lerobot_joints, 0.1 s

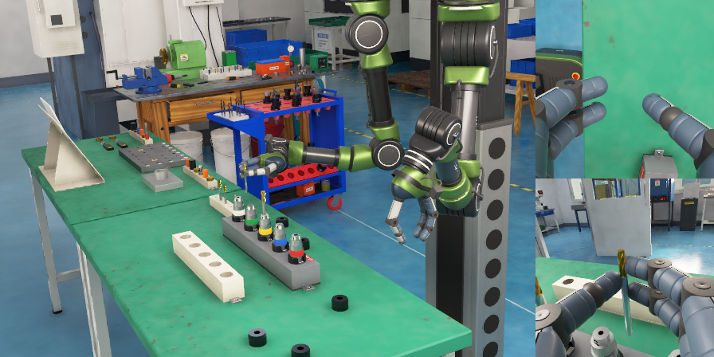R joints 26 -14 115 90 -89 10, 518 -191 209, 92 40 0, 40 -92 0, 1, tips 0 -10 145, 12 8 147, -12 8 147. L joints 39 9 130 25 -104 155, 422 440 203, 0 0 -100, 100 0 0, 28, tips 0 23 146, 12 -22 147, -12 -22 147. Torso joints 666. Base. Camera 1300 1588 781, -41 -86 -29, -89 45 -6
{"right_j1.pos": 25.7, "right_j2.pos": -14.2, "right_j3.pos": 114.7, "right_j4.pos": 89.9, "right_j5.pos": -89.2, "right_j6.pos": 10.5, "right_grip.pos": 1, "right_thumb_x.pos": 0.0, "right_thumb_y.pos": -10.3, "right_thumb_z.pos": 145.2, "right_index_x.pos": 11.5, "right_index_y.pos": 8.3, "right_index_z.pos": 147.2, "right_middle_x.pos": -11.5, "right_middle_y.pos": 8.4, "right_middle_z.pos": 147.0, "left_j1.pos": 39.1, "left_j2.pos": 8.7, "left_j3.pos": 130.4, "left_j4.pos": 24.8, "left_j5.pos": -104.5, "left_j6.pos": 154.7, "left_grip.pos": 22, "left_thumb_x.pos": 0.0, "left_thumb_y.pos": 23.2, "left_thumb_z.pos": 145.8, "left_index_x.pos": 11.5, "left_index_y.pos": -21.9, "left_index_z.pos": 146.6, "left_middle_x.pos": -11.5, "left_middle_y.pos": -22.0, "left_middle_z.pos": 146.6, "t1.pos": 665.6, "forward.pos": 0.0, "left.pos": 0.0, "turn_left.pos": 0.0}

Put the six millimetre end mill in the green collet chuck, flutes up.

{"right_j1.pos": 19.8, "right_j2.pos": -12.4, "right_j3.pos": 111.2, "right_j4.pos": 90.0, "right_j5.pos": -88.8, "right_j6.pos": 8.6, "right_grip.pos": 0, "right_thumb_x.pos": 0.0, "right_thumb_y.pos": -4.1, "right_thumb_z.pos": 142.6, "right_index_x.pos": 11.5, "right_index_y.pos": 2.1, "right_index_z.pos": 145.0, "right_middle_x.pos": -11.5, "right_middle_y.pos": 2.8, "right_middle_z.pos": 145.0, "left_j1.pos": 39.1, "left_j2.pos": 8.7, "left_j3.pos": 130.4, "left_j4.pos": 24.9, "left_j5.pos": -104.5, "left_j6.pos": 154.7, "left_grip.pos": 23, "left_thumb_x.pos": 0.0, "left_thumb_y.pos": 23.6, "left_thumb_z.pos": 145.7, "left_index_x.pos": 11.5, "left_index_y.pos": -22.3, "left_index_z.pos": 146.6, "left_middle_x.pos": -11.5, "left_middle_y.pos": -22.8, "left_middle_z.pos": 146.6, "t1.pos": 665.6, "forward.pos": 0.0, "left.pos": 0.0, "turn_left.pos": 0.0}
